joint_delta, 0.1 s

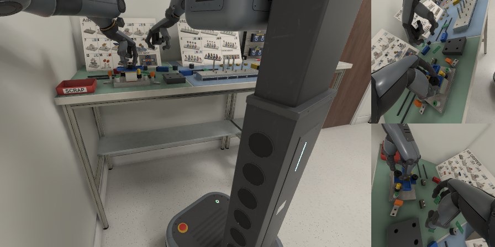R joints 99 59 -104 111 -116 39 -118, 510 -29 987, 1 1 -100, 89 46 1, 21, tips 17 21 108, 26 72 109, 6 44 75, -13 40 67. L joints 31 67 -45 124 71 -53 -6, 495 131 945, 0 1 -100, -46 89 1, 12, tips 16 -28 123, 25 -69 125, 6 -44 65, -13 -42 57. Torso joints 711. Base. Camera -277 454 1104, 68 -56 -48, -63 -78 1

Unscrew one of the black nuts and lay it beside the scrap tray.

R501501500501501500500499t500501500i500500500m500500500r500500500 L572459502399731399149501t500501500i500500500m500500500r500500500 B500500500
